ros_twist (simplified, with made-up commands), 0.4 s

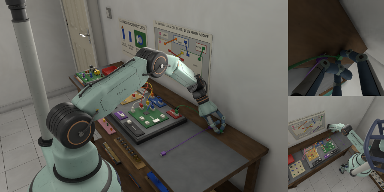R 647 -35 8, 7 -58 -81, 11 -80 59, 30, tips 0 29 102, 18 11 146, -14 15 146. Base. Camera -115 -676 758, 43 76 -49, 84 -53 -8

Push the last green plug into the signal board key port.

twist: {linear: {x: 0.000, y: 0.000, z: 0.000}, angular: {x: 0.00, y: 0.00, z: 0.00}}
gripper: {position: 0.032}
thumb: {thumb_x: 0.000, thumb_y: 0.000, thumb_z: 0.000}
index: {index_x: 0.002, index_y: -0.003, index_z: 0.002}
middle: {middle_x: 0.000, middle_y: -0.016, middle_z: 0.001}
cmd_vel: {linear: {x: 0.000, y: 0.000}, angular: {z: 0.000}}
